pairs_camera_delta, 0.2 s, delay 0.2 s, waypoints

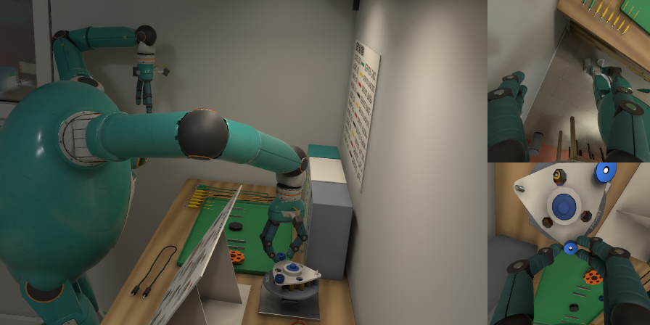R 94 219 1250, -6 95 31, -95 4 -32, 23, tips 0 -20 145, 12 20 147, -12 20 146. L -340 -197 1788, -7 95 31, 34 32 -88, 126, tips 0 75 145, 12 -74 147, -12 -74 147. Base. Camera 691, 7 -95 -31

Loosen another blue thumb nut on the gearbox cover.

R: position x=+0 y=+2 z=-2 rotation rx=-3.6 ry=+50.5 rz=+16.6 grip=-1 thumb thumb_x=+0 thumb_y=-1 thumb_z=+0 index index_x=+0 index_y=+0 index_z=+0 middle middle_x=+0 middle_y=+0 middle_z=+0 | L: position x=+0 y=+0 z=+0 rotation rx=-0.3 ry=-0.1 rz=+0.1 | base forward=+0 left=+0 turn_left=+0.0
